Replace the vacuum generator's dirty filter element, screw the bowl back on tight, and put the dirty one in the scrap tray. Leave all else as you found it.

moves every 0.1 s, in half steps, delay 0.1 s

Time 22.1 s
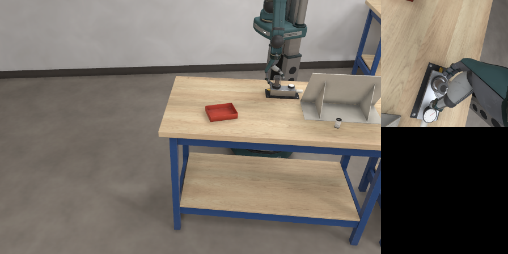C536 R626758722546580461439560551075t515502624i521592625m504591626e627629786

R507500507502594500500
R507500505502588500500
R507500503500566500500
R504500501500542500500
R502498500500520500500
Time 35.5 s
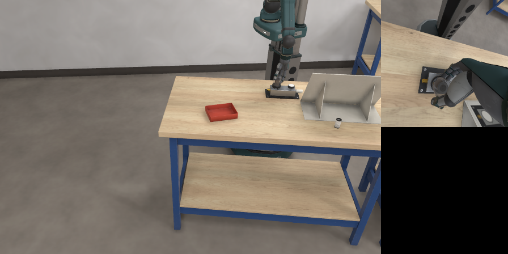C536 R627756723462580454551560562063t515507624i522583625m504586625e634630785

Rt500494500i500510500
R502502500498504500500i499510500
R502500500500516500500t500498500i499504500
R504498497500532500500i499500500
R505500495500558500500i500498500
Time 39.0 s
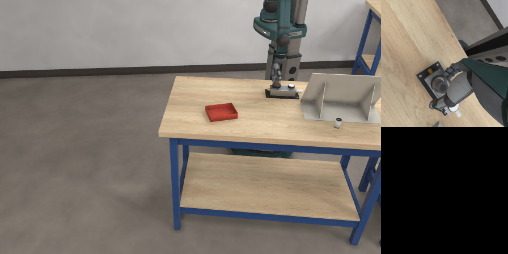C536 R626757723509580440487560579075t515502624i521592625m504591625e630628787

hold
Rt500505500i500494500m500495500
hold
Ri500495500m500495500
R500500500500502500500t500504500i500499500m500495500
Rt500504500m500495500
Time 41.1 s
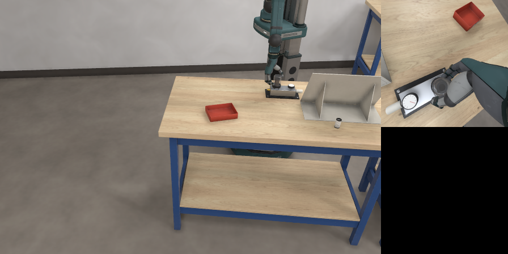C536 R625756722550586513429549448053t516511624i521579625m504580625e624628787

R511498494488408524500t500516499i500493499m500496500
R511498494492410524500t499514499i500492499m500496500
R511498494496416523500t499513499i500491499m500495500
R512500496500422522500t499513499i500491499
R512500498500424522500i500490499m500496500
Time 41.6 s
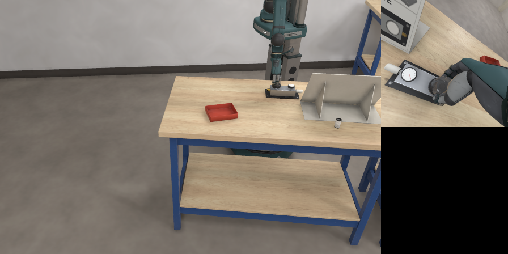C536 R626756721510594533483535408045t515517624i521577625m504576625e627628787

R512500500501428520500t500513498m500496499
R508496501501446516500
R504492501502468510500
R502492500501486504500
R500496500
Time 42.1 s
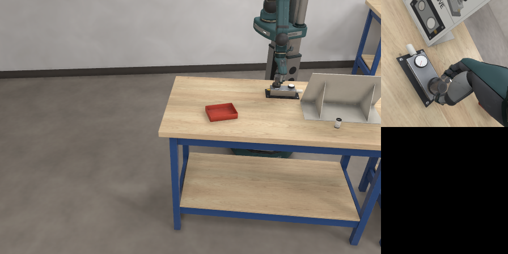C536 R627754721484593533519535408044t515518624i522578626m504576625e629628787

hold
R500500500500500500500
hold
hold
hold
R496494501497512496500
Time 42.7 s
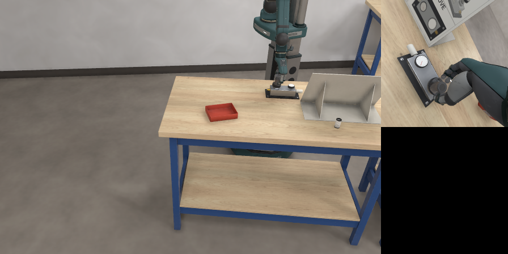C536 R627754721484593533519535408044t515518624i522578626m504576625e629627787

R492488501497524492500t501511499i499489498
R490478502494532491500
R492466501494532491500
R494438501497520494500
R488416500500510498500
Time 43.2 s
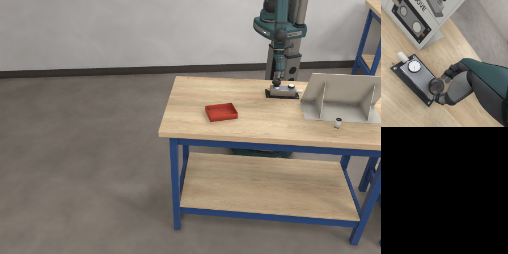C536 R626746721498595531499531405044t515518624i521577625m504575625e628622792

R453434497500512500500
R414470496500518500500
R389506492502522500500
R383528493502522500500
R396554495500520500500
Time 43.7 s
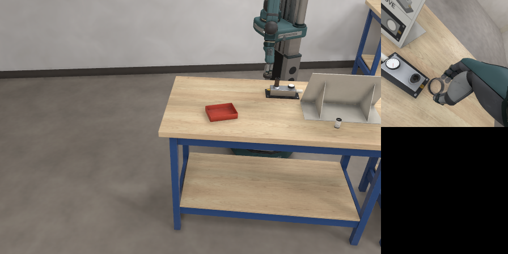C536 R604740720504595531483532407044t515518624i521577625m504575625e619621794

R416576497498516500500
R447594498
R475600498500502500500
R490586502
R496562501498500500500
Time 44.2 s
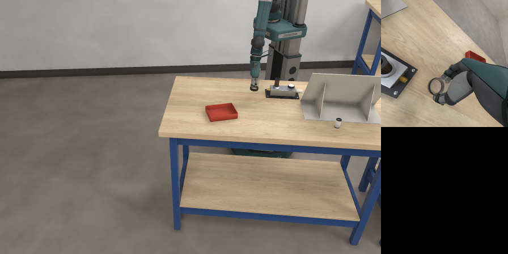C536 R592763719506595532475532409044t515518624i521577625m504575625e610636784

R498542502
R500526502
R500512500
R500502500
Rt503512498
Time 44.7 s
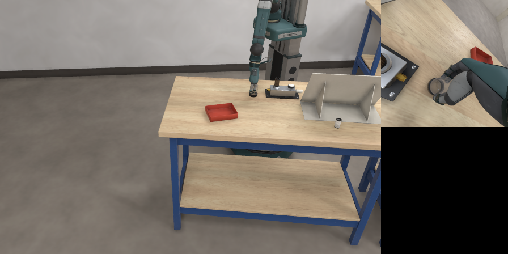C536 R592769719506595531475531408044t514517624i521577625m504575625e609640782

hold
R500502500t502509499i500493499m500498500
Rt500503500i500498500m500499500
Rt499499500i500501500m500501500
Rt499497500i500503500m500504500
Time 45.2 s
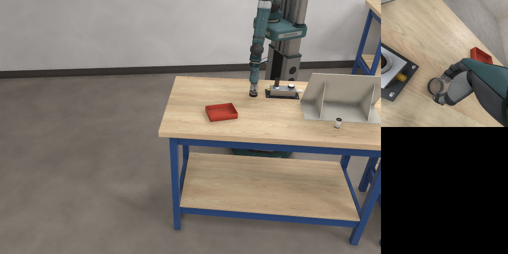C536 R592769719506595531475531408046t515516624i521578625m504575625e609640782

Rt499495500i500505500m500506500
hold
R500496500t500497500i500502500m500503500
R500482500
R500460500m500501500
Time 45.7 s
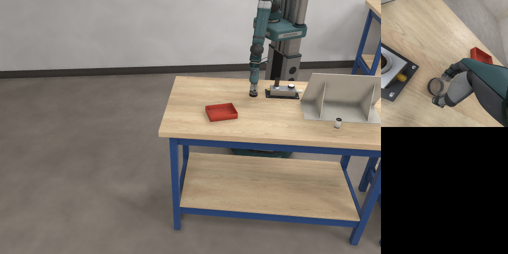C536 R592768719506595531475531408055t514512624i521582625m504581625e609639782

R500428500t501500500
R507406503498500500500
R538416508485494505500
R573440511469490507500
R597464513461486508500
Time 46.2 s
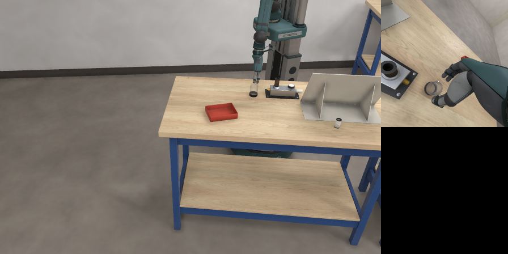C536 R600748720502598519478519404056t515511624i521582625m504582625e616623793

R608478515457484507500
R606486515454484503500
R598490515458484501500
R573502511470488501500
R543514503484494499500
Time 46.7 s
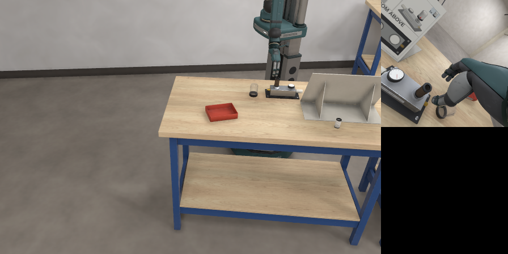C536 R624744722497598481492481402056t515511624i521582625m504582625e627618797

R520514501
hold
hold
hold
hold
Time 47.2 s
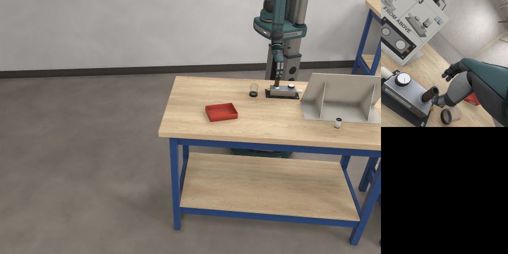C536 R627746722499598479492479403056t515511624i521582625m504582625e628619795

hold
hold
R500520500t500505500i500495500m500495500
R500540500
R500548500t500505500i500495500m500495500
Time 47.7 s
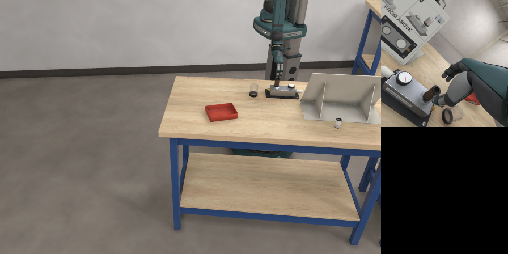C536 R627750722499598479492479403049t515515624i521579625m504578625e628622792

R500542502t500504500i500495500m500495500
R500526502t500504500i500495500m500495500
Rt500504500i500495500m500495500
Rt500504500i500495500m500495500
Rt500504500i500495500m500496500
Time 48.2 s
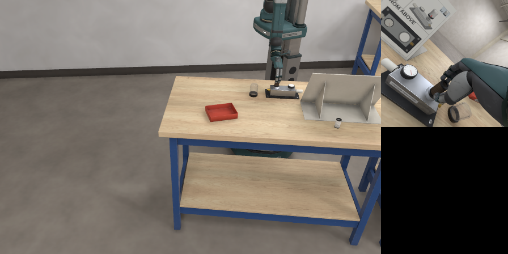C536 R627756722499598479492479403036t515520624i521571626m504571625e628627788

Rt500504500i500495500m500496500
Rt500504500i500494500m500496500
Rt500504500i500494500m500496500
Rt500504500i500494500m500496500
Rt499500500i500499500m500495500
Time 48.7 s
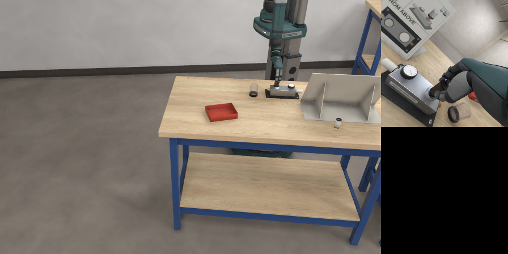C536 R627756722499598479492479403025t515525625i521564626m504565625e628627788

hold
Rt500502500i500497499m501500500
R500498502t501507499i500494499m500500499
R500484502t501512498i499491498m500498499
R498468500
R487454492t501509498i499494498m500497499
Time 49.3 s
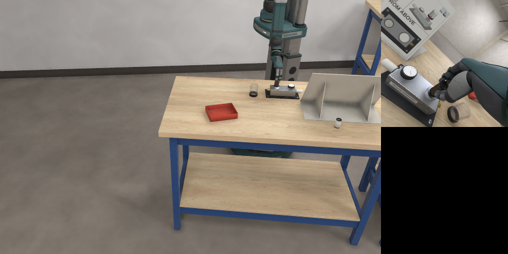C536 R627754722499598479492479403022t515526625i521562626m504563625e628624790

R469448481500506500500t501510498i500493498
R434470458500512500500
R401498439502518500500
R383514428502520500500t501511497
R381516428502520500500t501512497i499492498m500497499
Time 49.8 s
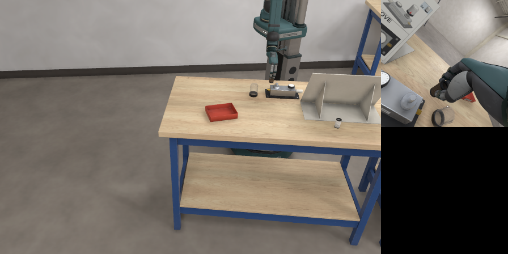C536 R610747712496598480482480404021t515526625i522562626m504563625e620625790

R379514430502518500500t502514496i499491497m500496499
R379514430500518500500i499490497
R377516429500516500500
R377516429500514502500
R377514429500514502500
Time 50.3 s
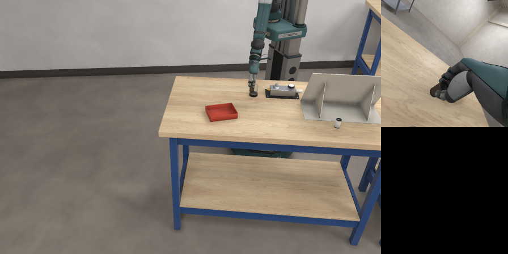C536 R579752692494598483466482408021t515527624i521562626m504563625e606641783

R381514430500514500500
R390518431500512500500
R402524435500508500500
R435524450498506502500
R466522467
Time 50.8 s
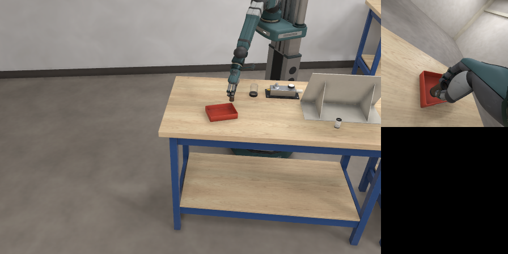C536 R550757673493599486457484411021t515527624i521562626m504563625e596667777

R487512484
R497506494t502512497i499492497
Rt502509498i499493498m501497499
R500500500
Rt501510498
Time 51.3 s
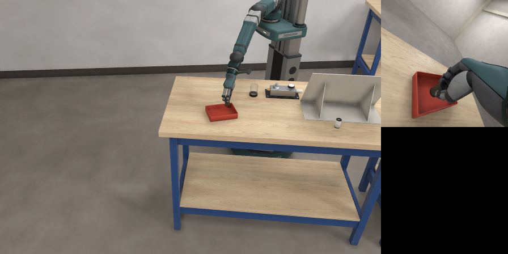C536 R548759670492599485457483411021t516526624i521562626m504563625e595672776

R500500500500500500500
R500500500
hold
R500500500
R496510499502500500500
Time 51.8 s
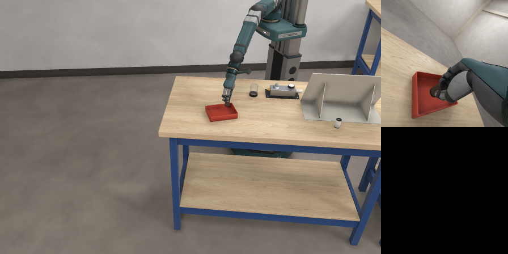C536 R548759670492598484457483411021t515526625i521562626m504563625e595672776

R493524495504500499500
R493542497
R498550498
R500540500
R500524500
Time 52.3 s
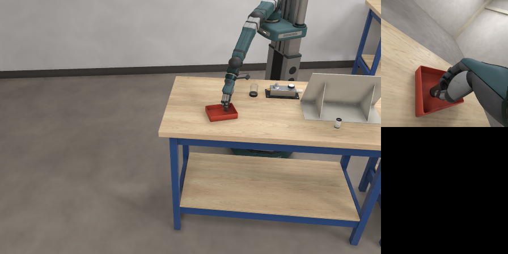C536 R547769669493599486457485411021t515526625i521562626m504563625e595684776

R500510500
R500504502
hold
hold
Rt500508498i500495498m500498499
R500500500500502498500t500503500i500498500m500499500
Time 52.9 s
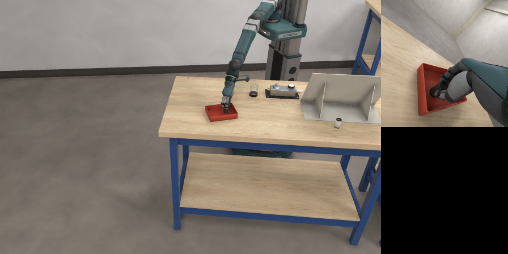C536 R547770669493599486457484411021t515526624i521562626m504563625e595685776

Rt500499500i500501500m500501500
R500498500500500500500t500497500i500503500m500503500
R500486500t500495500i500505500m500505500
R500468500502498502500t500485499i500518499m500516500
R508444501508488509500t500490500i500515500m500514500
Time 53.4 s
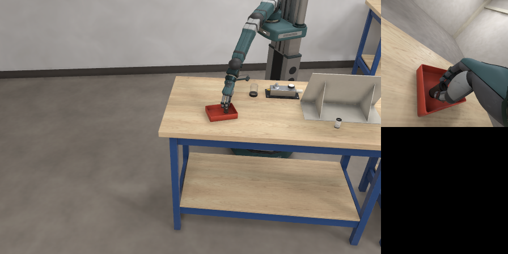C536 R547767669493599487457485411036t515519625i521570626m504570625e595682776

R518430499515472520500t500495500
R535444500528450534500i500502500
R549464502538430545500
R555474503541420550500
R555476503539416550500
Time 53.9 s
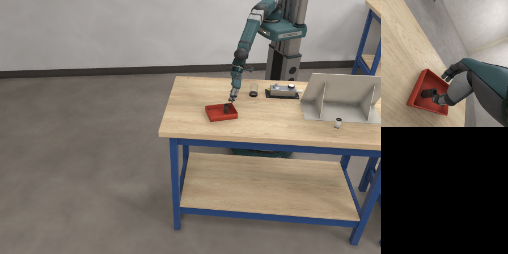C536 R556754670463593501509504401050t515514625i521579626m504580625e600670774

R554476507538414549500
R552478510536412547500
R550476510534410545500
R549478512533410543500
R543478513530416538500
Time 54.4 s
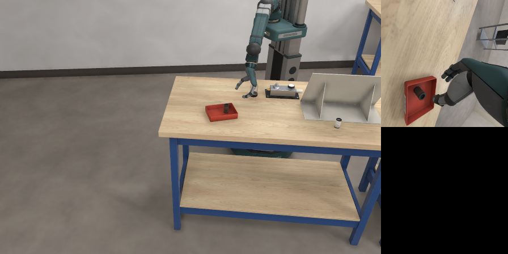C536 R568747672431570481566550444050t515514625i521579626m504580625e608661773

R536480510525424532500
R526486508518446521500
R515492506510466513500
R507496503505484507500
hold
